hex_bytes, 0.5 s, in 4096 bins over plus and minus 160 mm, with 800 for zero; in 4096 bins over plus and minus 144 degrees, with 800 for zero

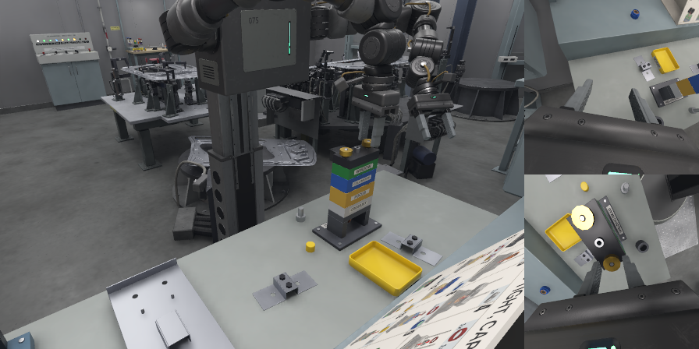R 256 272 727, 0 100 0, -33 0 94, 38. L 498 310 854, 9 70 -71, -99 0 -13, 66. Base. Camera 528, -1 45 89, 100 2 0

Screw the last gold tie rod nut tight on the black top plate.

7FD8057F67FF8014A1A72800800800800800800667800800800
